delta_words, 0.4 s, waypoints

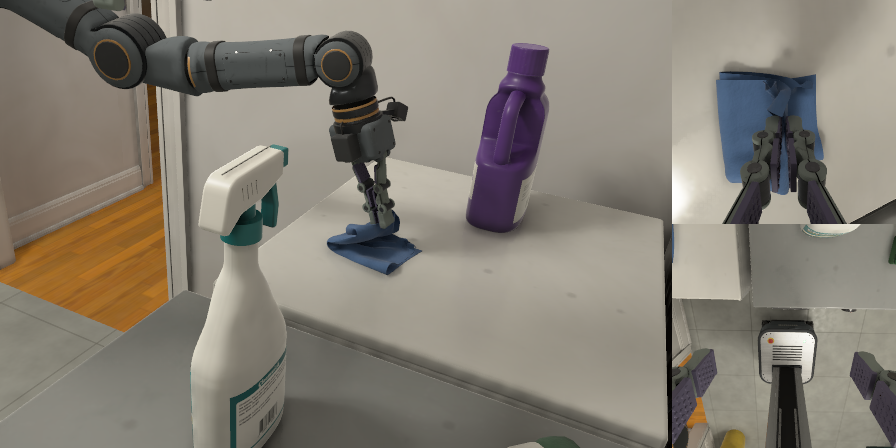R -150 74 565, 0 100 0, -44 0 -90, 106. L 92 376 806, 31 95 -5, 72 -27 -64, 3. Camera 432, 3 44 90, 100 -7 0

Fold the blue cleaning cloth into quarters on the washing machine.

R right 0 L right 6 down 20 near 5 tipnear 3 tipright 3 open 2
